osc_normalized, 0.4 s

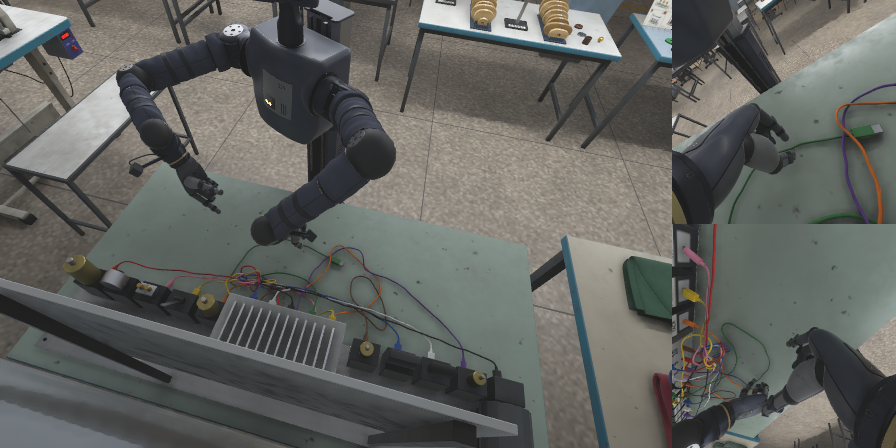R 450 93 150, -24 91 -34, 9 -33 -94, 71, tips 15 -12 123, 15 104 124, 6 43 74, -10 41 66, -22 40 59. L 338 301 37, -8 15 -99, 89 46 0, 8, tips 15 -31 125, 16 -63 125, 6 -44 72, -10 -40 65, -21 -39 59. Base. Camera 684 677 862, -46 -34 -82, -65 76 5

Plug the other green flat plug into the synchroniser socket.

[0.000, 0.000, 0.000, 0.000, 0.000, 0.000, -0.48, 0.000, 0.000, 0.000, 0.000, 0.000, 0.000, 0.000, 0.000, 0.000, 0.000, 0.000, 0.000, 0.000, 0.000, 0.000, -0.230, 0.260, 0.018, 0.006, 0.000, 0.110, 0.83, 0.000, 0.000, 0.000, 0.000, 0.000, 0.000, 0.000, 0.001, 0.009, 0.000, 0.000, 0.000, 0.000, 0.000, 0.000, 0.000, 0.000, 0.000]
